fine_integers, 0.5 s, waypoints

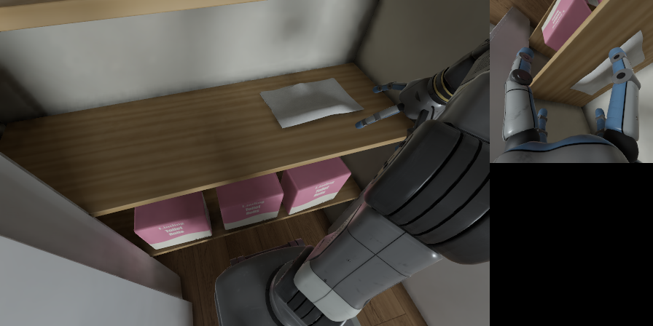R 284 -294 975, 43 -1 -90, 90 1 43, 126, tips 0 -73 123, 73 0 123, 0 73 123, -73 0 123. Camera 10 128 1338, 55 -16 -82, -28 -96 0
28438,-29354,97530,19694,19759,4314,12610,0,-7289,12327,7283,0,12295,0,7251,12324,-7277,0,12318

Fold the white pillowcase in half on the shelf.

done
